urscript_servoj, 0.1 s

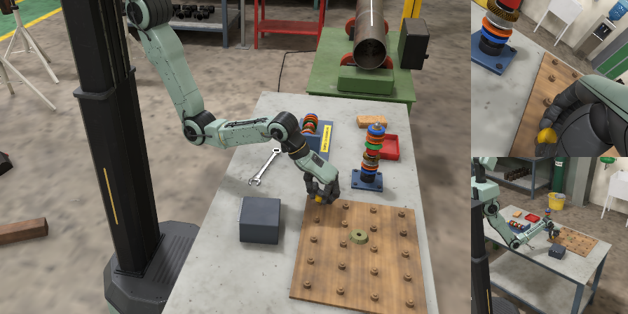R joints 23 20 95 7 -79 -11, 665 -204 31, 0 0 -100, 98 -20 0, 18, tips 20 37 148, 30 74 150, 8 75 149, -13 48 76. Torso joints 672. Base. Camera 675 -1280 894, -21 80 -56, 97 24 -2
servoj([0.4082, 0.3573, 1.6592, 0.1273, -1.3852, -0.1895])
rq_move(214)
set_thumb([0.020, 0.037, 0.148])
set_index([0.030, 0.074, 0.150])
set_middle([0.008, 0.075, 0.149])
set_ring([-0.013, 0.048, 0.076])
set_torso([0.672])
set_base([0.000, 0.000, 0.0000])

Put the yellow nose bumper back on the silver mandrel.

servoj([0.4083, 0.3624, 1.6692, 0.1269, -1.4000, -0.1876])
rq_move(247)
set_thumb([0.020, 0.044, 0.146])
set_index([0.030, 0.071, 0.149])
set_middle([0.008, 0.070, 0.148])
set_ring([-0.013, 0.048, 0.073])
set_base([0.000, 0.000, -0.0001])
